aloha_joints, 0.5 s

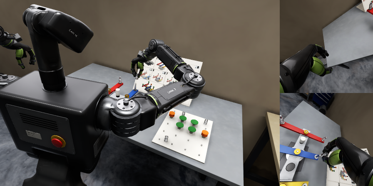R joints 93 41 -78 86 103 -70 -18, 539 -122 205, -1 0 -100, 45 89 0, 10, tips 15 34 124, 23 58 125, 7 60 125, -10 42 56, -22 42 51. L joints 85 104 -52 124 96 -82 23, 329 422 264, 0 0 -100, -100 0 0, 42, tips 15 -19 124, 23 -76 125, 6 -76 125, -10 -40 66, -21 -39 59. Torso joints 407. Base. Camera -358 -343 660, 83 18 -53, 25 -97 6
[1.478, 1.812, -0.900, 2.166, 1.673, -1.438, 0.406, 0.44, 0.015, -0.019, 0.124, 0.023, -0.076, 0.125, 0.006, -0.076, 0.125, -0.010, -0.040, 0.066, -0.021, -0.039, 0.059, 1.630, 0.712, -1.356, 1.499, 1.795, -1.214, -0.315, 0.10, 0.015, 0.034, 0.124, 0.023, 0.058, 0.125, 0.007, 0.060, 0.125, -0.010, 0.042, 0.056, -0.022, 0.042, 0.051, 0.407, 0.000, 0.000, 0.000]

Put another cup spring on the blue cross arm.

[1.478, 1.813, -0.900, 2.167, 1.674, -1.438, 0.406, 0.44, 0.015, -0.019, 0.124, 0.023, -0.076, 0.125, 0.006, -0.076, 0.125, -0.010, -0.040, 0.066, -0.022, -0.039, 0.059, 1.597, 0.687, -1.364, 1.484, 1.766, -1.177, -0.318, 0.00, 0.016, 0.042, 0.121, 0.022, 0.054, 0.123, 0.006, 0.056, 0.123, -0.011, 0.043, 0.056, -0.022, 0.042, 0.051, 0.407, 0.000, 0.000, 0.000]
